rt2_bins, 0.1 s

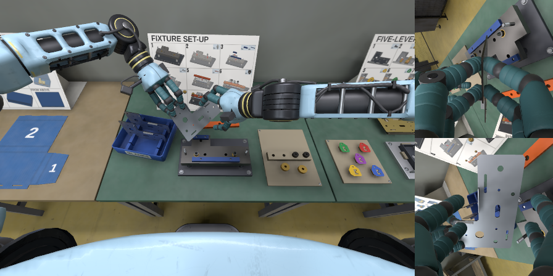R 462 -12 208, 50 59 -63, -41 -48 -78, 71, tips 18 -29 131, 19 59 131, -19 59 131, -19 -29 131. L 454 93 212, -46 -54 -71, 45 54 -71, 0, tips 19 4 130, 19 -7 130, -19 -6 130, -19 5 130. Base. Head 0 58. Camera 123 0 588, 52 0 -85, 0 -100 0

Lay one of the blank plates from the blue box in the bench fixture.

0 130 130 125 131 127 129 93 128 128 128 128 128 128 128 128 128 128 128 128 128 128 128 128 128 128 254 128 128 128 128 128 128 128 128 128 128 128 128 128 128 128 128 128
